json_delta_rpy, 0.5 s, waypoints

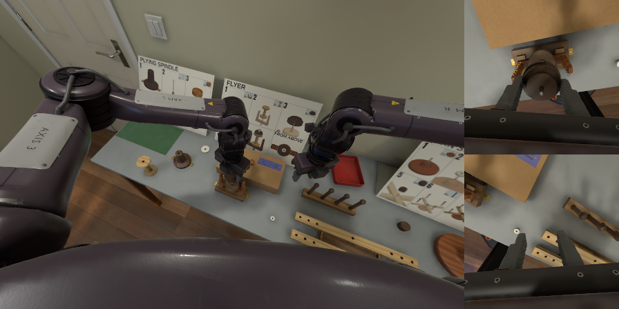R 396 -216 216, 0 0 -100, 26 -97 0, 44. L 421 19 160, 0 0 -100, -58 -81 0, 52. Base. Head 3 57. Camera 126 2 755, 54 3 -84, 5 -100 0

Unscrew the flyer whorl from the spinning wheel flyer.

{"right": {"position": {"x": 0.0, "y": -0.2, "z": -0.3}}, "left": {"position": {"x": 0.0, "y": -0.1, "z": -0.6}, "rotation": {"roll": 0.0, "pitch": -0.4, "yaw": 32.3}, "grip": 0.60}, "base": {"forward": -0.1, "left": 0.0, "turn_left": 0.0}}
